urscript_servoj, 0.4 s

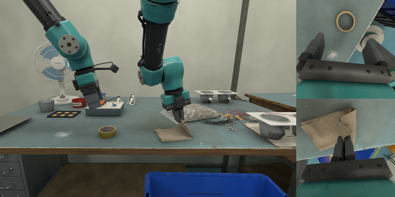R joints -15 60 84 -48 45 6, 759 -89 68, 17 -17 -97, 69 -68 24, 4. L joints -10 34 122 -36 19 -3, 579 161 137, 19 -18 -97, -71 -70 0, 90. Camera 223 -285 277, 82 52 -23, 53 -85 1
servoj([-0.2673, 1.0557, 1.4587, -0.8317, 0.7827, 0.0993]) # right
rq_move(243) # right
servoj([-0.1784, 0.5931, 2.1270, -0.6351, 0.3238, -0.0483]) # left
rq_move(10) # left

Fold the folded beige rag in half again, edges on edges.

servoj([-0.2841, 1.0504, 1.5749, -1.0411, 0.7392, 0.3281]) # right
rq_move(237) # right
